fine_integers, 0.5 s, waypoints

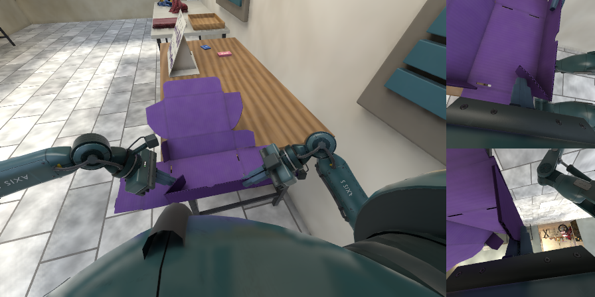R 320 -145 837, 6 79 -61, -100 3 -6, 3. L 376 65 829, -2 -58 -82, -100 2 0, 0. Base. Head -14 49. Camera 105 -19 1253, 64 -16 -75, -25 -97 0
31989,-14518,83661,-16520,16512,7477,281,37596,6495,82946,18460,-18877,5810,0,0,0,0,-2511,8512

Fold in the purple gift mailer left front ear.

31955,-14401,83627,-16589,16490,7599,0,34508,3258,82864,18330,-19001,5082,0,-6,12,2,-2513,8510
